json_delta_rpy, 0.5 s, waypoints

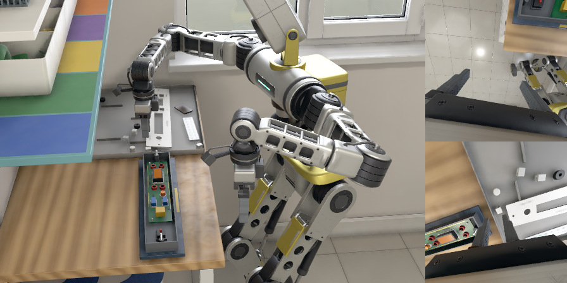R 411 -226 90, 0 0 -100, -40 -91 0, 28. L 358 380 198, 0 0 -100, -42 -91 0, 110. Base. Camera 894 1469 1075, -33 -80 -51, -92 39 -1

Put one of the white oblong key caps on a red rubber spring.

{"right": {"position": {"x": 3.4, "y": -131.3, "z": -13.6}, "rotation": {"roll": -0.6, "pitch": -0.3, "yaw": -7.3}, "grip": 0.22}, "left": {"position": {"x": -0.2, "y": 0.3, "z": 0.3}}}
